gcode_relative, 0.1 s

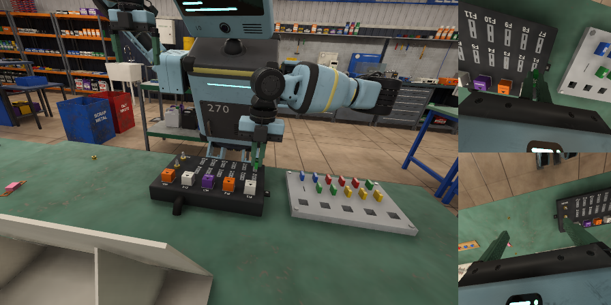R 350 -254 335, 0 0 -100, 0 100 0, 110. L 462 135 101, 0 0 -100, 0 100 0, 8. Base. Camera 969 127 371, -89 -12 -44, -17 98 6

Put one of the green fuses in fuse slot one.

T2 G91 G1 X0.5 Y-0.2 Z-3.0 A0.0 B0.0 C0.0 S0.0
